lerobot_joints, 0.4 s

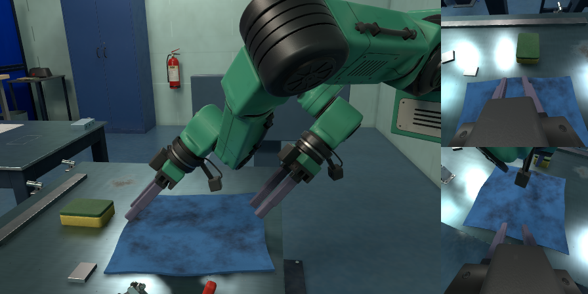R joints 85 -22 -104 84 -132 50 -118, 268 317 46, 31 62 -72, 89 -45 -1, 32. L joints 19 102 -59 122 23 -58 115, 415 516 47, 41 56 -72, 80 -60 0, 32. Torso joints 771. Camera -172 724 373, 77 -55 -32, -59 -80 -3
{"right_j1.pos": 85.1, "right_j2.pos": -21.6, "right_j3.pos": -103.5, "right_j4.pos": 84.2, "right_j5.pos": -131.9, "right_j6.pos": 49.7, "right_j7.pos": -118.3, "right_grip.pos": 40, "left_j1.pos": 18.6, "left_j2.pos": 101.9, "left_j3.pos": -59.2, "left_j4.pos": 121.5, "left_j5.pos": 22.8, "left_j6.pos": -57.5, "left_j7.pos": 115.4, "left_grip.pos": 40, "t1.pos": 771.1}

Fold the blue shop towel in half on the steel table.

{"right_j1.pos": 76.2, "right_j2.pos": -20.8, "right_j3.pos": -104.4, "right_j4.pos": 81.7, "right_j5.pos": -138.9, "right_j6.pos": 49.7, "right_j7.pos": -120.6, "right_grip.pos": 40, "left_j1.pos": 16.7, "left_j2.pos": 96.6, "left_j3.pos": -61.0, "left_j4.pos": 116.8, "left_j5.pos": 17.5, "left_j6.pos": -56.8, "left_j7.pos": 117.8, "left_grip.pos": 40, "t1.pos": 772.0}
